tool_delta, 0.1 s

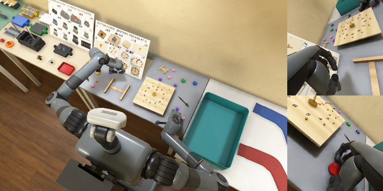R 141 1284 457, 0 100 0, 36 0 93, 24, tips 17 18 107, 26 74 108, 6 43 75, -13 40 66. L -213 1174 764, 0 100 0, -99 0 -10, 0, tips 18 -34 108, 25 -58 109, 6 -44 75, -13 -40 67. Base. Camera 1283, -3 89 45, 100 4 0

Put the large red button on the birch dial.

R500500504500500500501t500499500i500500501m500500500r500500500 L500500500500500500499t500499499i500500500m500500500r500500500 B500500500
